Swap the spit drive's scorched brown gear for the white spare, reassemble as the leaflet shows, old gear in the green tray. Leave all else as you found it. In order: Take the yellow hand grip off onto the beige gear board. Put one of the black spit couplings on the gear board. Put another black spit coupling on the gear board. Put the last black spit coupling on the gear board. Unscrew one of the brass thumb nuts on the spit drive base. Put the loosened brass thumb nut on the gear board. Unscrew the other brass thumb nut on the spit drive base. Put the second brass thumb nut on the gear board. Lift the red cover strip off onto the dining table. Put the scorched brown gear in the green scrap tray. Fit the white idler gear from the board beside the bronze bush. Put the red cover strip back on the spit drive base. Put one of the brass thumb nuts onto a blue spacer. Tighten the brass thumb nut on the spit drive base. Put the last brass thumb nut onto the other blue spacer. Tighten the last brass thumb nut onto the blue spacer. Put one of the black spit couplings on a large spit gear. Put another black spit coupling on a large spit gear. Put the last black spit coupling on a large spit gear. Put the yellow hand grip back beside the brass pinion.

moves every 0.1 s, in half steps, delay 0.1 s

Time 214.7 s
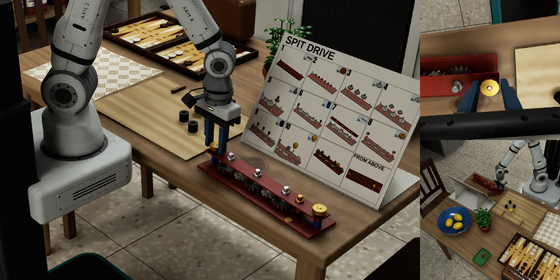C530 R511719614500600500419500559035e455588619

R500500500502384501500
R500500500500384500500
R500500500500386500500
R500500500500386500500
R500500500501386503500
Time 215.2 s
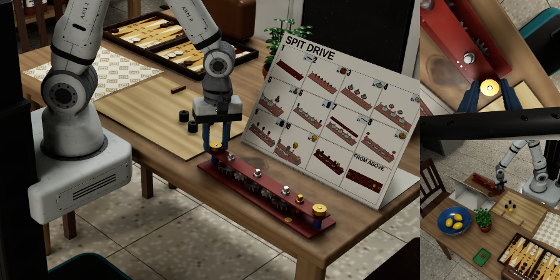C530 R511719615500600500404500471035e455588619

R500498500501384503500
R500500500502384501500
R500500500500386500500
R500500500500386500500
R500500500500386500500
